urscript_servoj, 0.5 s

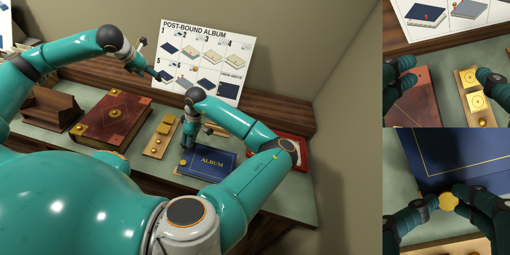R joints 78 52 -60 106 -99 94 80, 448 -141 42, 0 0 -100, -98 20 0, 14, tips 0 -16 145, 12 14 146, -12 16 146. L joints 90 49 -48 108 -117 89 -36, 561 70 243, 59 -18 -79, -30 -95 0, 66, tips 0 42 145, 12 -41 147, -12 -41 146. Torso joints 467. Base. Camera -59 -245 676, 68 14 -72, 28 -96 7
servoj([1.3556, 0.9030, -1.0494, 1.8547, -1.7278, 1.6471, 1.4044]) # right
rq_move(227) # right
set_thumb([0.000, -0.016, 0.145]) # right
set_index([0.012, 0.014, 0.146]) # right
set_middle([-0.012, 0.016, 0.146]) # right
servoj([1.5682, 0.8639, -0.8335, 1.8798, -2.0465, 1.5618, -0.6259]) # left
rq_move(123) # left
set_thumb([0.000, 0.042, 0.145]) # left
set_index([0.012, -0.041, 0.147]) # left
set_middle([-0.012, -0.041, 0.146]) # left
set_torso([0.467])
set_base([0.000, 0.000, 0.0000])

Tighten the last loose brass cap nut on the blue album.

servoj([1.3727, 0.9105, -1.0734, 1.8604, -1.7180, 1.6298, 0.9133]) # right
rq_move(213) # right
set_thumb([0.000, -0.021, 0.145]) # right
set_index([0.012, 0.018, 0.146]) # right
set_middle([-0.012, 0.019, 0.147]) # right
rq_move(121) # left
set_base([0.000, 0.000, 0.0001])
